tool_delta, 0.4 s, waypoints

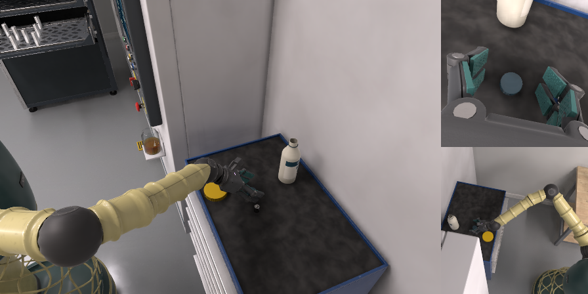R 105 893 740, 73 64 22, 28 0 -96, 86. Camera 1888, -1 68 73, 100 2 0

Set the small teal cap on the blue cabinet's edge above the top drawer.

R500500499500500500454
